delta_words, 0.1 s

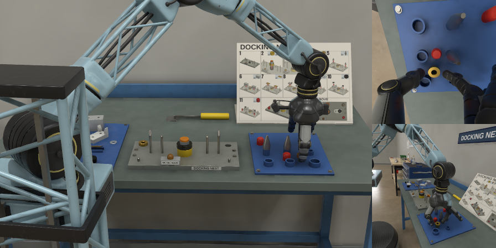R 349 709 1419, 0 100 0, 15 0 99, 40, tips 0 -33 176, 30 125 157, 0 30 178, -30 125 157. Base. Camera 750, 0 40 92, 100 1 0

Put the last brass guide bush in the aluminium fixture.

R left 1 down 8 tipaway 0 open 1t500500500i500500501m500500500r500500500 B500500500
